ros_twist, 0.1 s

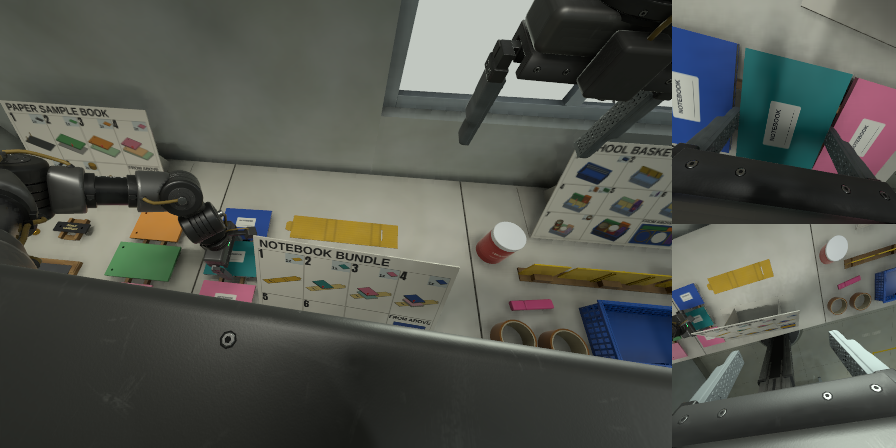R 355 -154 573, 0 0 -100, 0 -100 0, 110. L 354 341 43, 0 0 -100, -100 -8 0, 104. Base. Head 9 62. Camera 114 10 783, 46 7 -88, 15 -99 0

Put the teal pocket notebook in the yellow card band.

right_twist: {linear: {x: 0.000, y: 0.000, z: 0.000}, angular: {x: 0.00, y: 0.00, z: 0.00}}
right_gripper: {position: 0.110}
left_twist: {linear: {x: 0.074, y: -0.007, z: 0.035}, angular: {x: 0.00, y: 0.01, z: 0.09}}
left_gripper: {position: 0.097}
cmd_vel: {linear: {x: 0.000, y: 0.000}, angular: {z: 0.00}}
head: {pan: 0.00, tilt: 0.00}
